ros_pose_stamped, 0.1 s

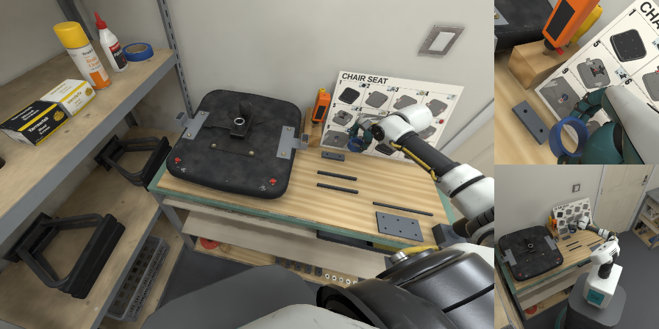R 446 -602 128, 2 -1 -100, 97 -25 2, 49, tips 15 14 124, 24 78 126, 6 78 125, -10 42 56, -22 42 51. Base. Head -20 50. Camera 71 -33 677, 59 -22 -78, -34 -94 0
pose: {position: {x: 0.4456, y: -0.6018, z: 0.1278}, orientation: {x: 0.790, y: 0.613, z: 0.006, w: 0.010}}
gripper: {position: 0.0487}
thumb: {thumb_x: 0.0153, thumb_y: 0.0142, thumb_z: 0.1245}
index: {index_x: 0.0238, index_y: 0.0779, index_z: 0.1255}
middle: {middle_x: 0.0065, middle_y: 0.0778, middle_z: 0.1252}
ring: {ring_x: -0.0097, ring_y: 0.0419, ring_z: 0.0564}
little: {little_x: -0.0218, little_y: 0.0419, little_z: 0.0506}
base: {forward: 0.0000, left: 0.0000, turn_left: 0.000}
head: {pan: -0.348, tilt: 0.873}

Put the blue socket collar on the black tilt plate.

pose: {position: {x: 0.4601, y: -0.5613, z: 0.1511}, orientation: {x: 0.784, y: 0.620, z: 0.007, w: 0.010}}
gripper: {position: 0.0336}
thumb: {thumb_x: 0.0162, thumb_y: 0.0302, thumb_z: 0.1224}
index: {index_x: 0.0230, index_y: 0.0705, index_z: 0.1247}
middle: {middle_x: 0.0064, middle_y: 0.0693, middle_z: 0.1235}
ring: {ring_x: -0.0107, ring_y: 0.0429, ring_z: 0.0554}
little: {little_x: -0.0215, little_y: 0.0419, little_z: 0.0505}
base: {forward: 0.0000, left: 0.0002, turn_left: 0.000}
